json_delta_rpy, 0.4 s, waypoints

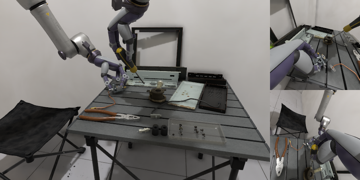R 538 -63 183, 15 -2 -99, 8 100 0, 19, tips 15 32 137, 24 68 138, 5 68 138, -11 28 74. L 601 62 23, -30 -55 -78, -88 48 0, 30, tips 17 -29 136, 24 -73 137, 6 -79 137, -11 -28 70. Camera 145 -487 320, 66 63 -40, 69 -72 -1

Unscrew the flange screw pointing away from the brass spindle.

{"right": {"position": {"x": 2.6, "y": 0.2, "z": 1.9}, "rotation": {"roll": 1.0, "pitch": 1.3, "yaw": -2.0}, "grip": 0.05, "thumb": {"thumb_x": 1.3, "thumb_y": 16.6, "thumb_z": -4.9}, "index": {"index_x": -0.9, "index_y": -7.9, "index_z": -2.5}, "middle": {"middle_x": 0.0, "middle_y": -8.5, "middle_z": -3.7}, "ring": {"ring_x": 0.0, "ring_y": 0.0, "ring_z": -2.0}}, "left": {"position": {"x": -2.0, "y": -1.0, "z": -4.6}, "rotation": {"roll": -0.3, "pitch": 0.3, "yaw": -0.2}, "grip": 0.14, "thumb": {"thumb_x": -3.0, "thumb_y": -21.0, "thumb_z": -6.0}, "index": {"index_x": 1.0, "index_y": 5.0, "index_z": -1.0}, "middle": {"middle_x": -1.0, "middle_y": 17.9, "middle_z": -7.0}, "ring": {"ring_x": 0.1, "ring_y": -0.5, "ring_z": 0.1}}}
